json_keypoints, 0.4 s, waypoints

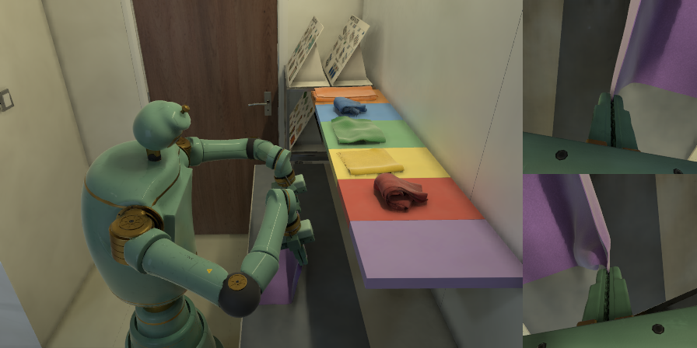R 502 -127 1004, 30 0 -95, 95 0 30, 2. L 501 131 1004, 30 0 -95, -95 0 -30, 2. Base. Camera 426 -979 1767, -4 87 -49, 100 2 -3
{"right": {"points": [466.0, -127.2, 1118.2, 491.5, -126.9, 1000.5, 512.7, -126.8, 1007.2]}, "left": {"points": [465.0, 130.4, 1118.4, 490.6, 130.7, 1000.6, 511.4, 130.7, 1007.2]}, "base": [0.0, 0.0, 0.000]}

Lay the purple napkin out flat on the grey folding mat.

{"right": {"points": [571.9, -128.2, 1032.3, 576.0, -128.3, 911.8, 598.9, -128.3, 914.7]}, "left": {"points": [570.1, 131.0, 1034.2, 574.3, 131.0, 913.7, 597.1, 130.9, 916.7]}}
